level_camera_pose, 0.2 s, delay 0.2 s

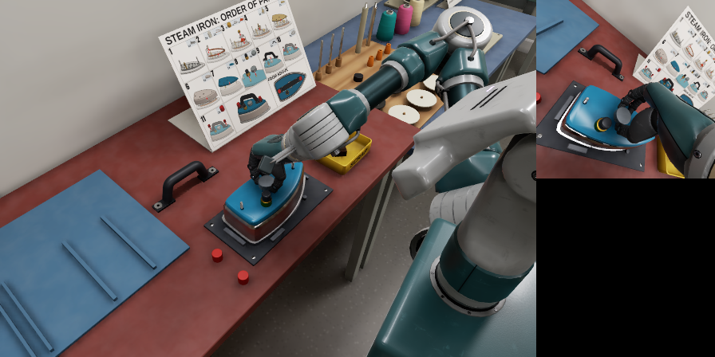R 1 612 572, -2 100 1, -67 -2 74, 22, tips 17 28 124, 27 67 126, 5 64 125, -10 43 56, -22 42 50. Base. Camera 707, 0 72 69, 100 0 0
R500653393498600501433498574022t500500500i500500500m500500500r500500500l500500500 B500500500

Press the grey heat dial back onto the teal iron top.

R501653393494600502433495574007t500516496i497490497m501493498
